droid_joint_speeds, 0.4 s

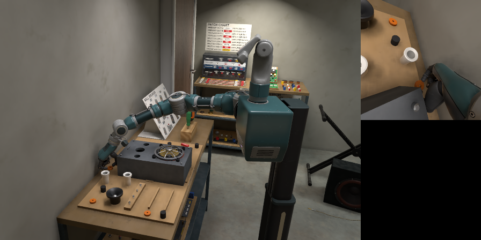R joints 80 33 -103 52 94 -44 -11, 701 -223 39, -13 -17 -98, 86 48 -20, 12, tips 17 28 106, 17 66 108, 6 44 67, -10 40 59, -21 40 54. Torso joints 768. Base. Camera 363 1077 836, -1 -93 -37, -100 0 2

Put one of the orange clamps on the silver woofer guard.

[0.03, 0.01, 0.01, 0.03, -0.01, -0.03, 0.02, 1.00, 0.000, 0.000, 0.000, 0.000, 0.000, 0.000, 0.000, 0.001, -0.007, 0.000, 0.002, -0.003, -0.001, 0.002, -0.003, 0.000, 0.000, 0.000, 0.000]
